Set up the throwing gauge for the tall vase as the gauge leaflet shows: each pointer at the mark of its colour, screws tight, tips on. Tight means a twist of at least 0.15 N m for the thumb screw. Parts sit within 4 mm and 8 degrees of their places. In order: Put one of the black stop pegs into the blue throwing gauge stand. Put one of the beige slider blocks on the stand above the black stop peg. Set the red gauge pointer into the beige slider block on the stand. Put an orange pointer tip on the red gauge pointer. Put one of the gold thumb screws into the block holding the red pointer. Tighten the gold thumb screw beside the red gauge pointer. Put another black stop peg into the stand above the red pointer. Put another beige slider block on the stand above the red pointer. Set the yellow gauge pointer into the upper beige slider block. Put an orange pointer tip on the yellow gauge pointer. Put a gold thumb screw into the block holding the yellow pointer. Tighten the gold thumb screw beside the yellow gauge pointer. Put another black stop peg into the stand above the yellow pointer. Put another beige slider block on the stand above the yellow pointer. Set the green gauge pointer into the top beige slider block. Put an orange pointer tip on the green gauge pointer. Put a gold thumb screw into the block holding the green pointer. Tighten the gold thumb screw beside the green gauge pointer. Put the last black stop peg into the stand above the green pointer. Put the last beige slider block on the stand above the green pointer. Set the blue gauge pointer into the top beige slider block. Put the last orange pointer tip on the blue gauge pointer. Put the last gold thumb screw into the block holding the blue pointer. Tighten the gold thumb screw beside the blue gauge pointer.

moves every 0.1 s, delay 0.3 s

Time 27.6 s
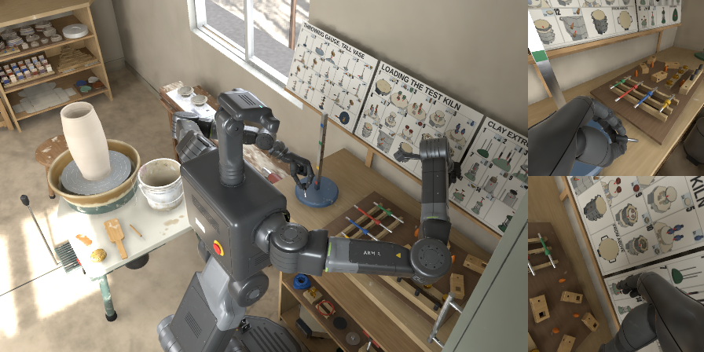C543 R635740500524594477546509588096t515488623i521606624m504606625r487607622l472604602e597721419 L538792564519580443403507476005t515463624i524444625m506442625r490457556l478458551e427749597

L500520543486488495500
L504521543486487495500
L509520540487487494500
L513520537487487493500e519532490
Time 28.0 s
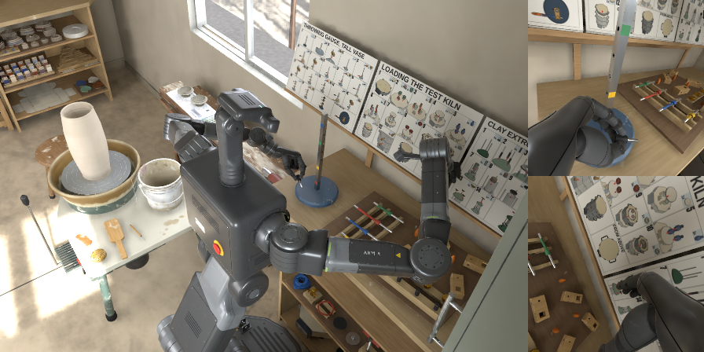C543 R635740500524594477546509588096t515488623i521606624m504606625r487607622l472604602e597721419 L534799583533565432409504459005t515463624i524444625m506442625r490457556l478458551e422751594

L516518527488487493500
L517513513490488493500
L516509499493491495500e510525485
L513503489497495497500e505517489
